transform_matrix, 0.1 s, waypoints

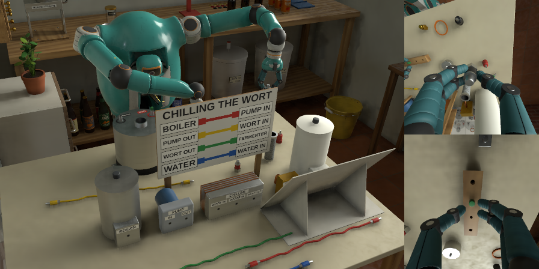R 399 108 839, 0 0 -100, -100 -9 0, 21, tips 0 -19 145, 12 19 147, -12 18 147. L 401 455 1020, 5 -8 -100, 26 96 -7, 11, tips 0 15 145, 12 -15 146, -12 -12 146. Base. Camera 1815 -509 1877, -76 35 -55, 40 91 2
right matrix: 0.092 -0.996 0.001 0.399 -0.996 -0.092 -0.002 0.108 0.002 -0.001 -1.000 0.839; gripper: 0.021; thumb: 0.000 -0.019 0.145; index: 0.012 0.019 0.147; middle: -0.012 0.018 0.147
left matrix: -0.964 0.260 0.052 0.401 0.256 0.963 -0.084 0.455 -0.072 -0.068 -0.995 1.020; gripper: 0.011; thumb: 0.000 0.015 0.145; index: 0.012 -0.015 0.146; middle: -0.012 -0.012 0.146
base: 0.000 0.000 0.000

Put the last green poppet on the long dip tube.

right matrix: 0.092 -0.996 -0.003 0.399 -0.996 -0.092 -0.002 0.108 0.002 0.003 -1.000 0.831; gripper: 0.022; index: 0.012 0.019 0.146
left matrix: -0.964 0.260 0.052 0.400 0.256 0.963 -0.084 0.455 -0.072 -0.067 -0.995 1.020; gripper: 0.000; thumb: 0.000 0.004 0.140; index: 0.012 -0.003 0.142; middle: -0.012 -0.006 0.144
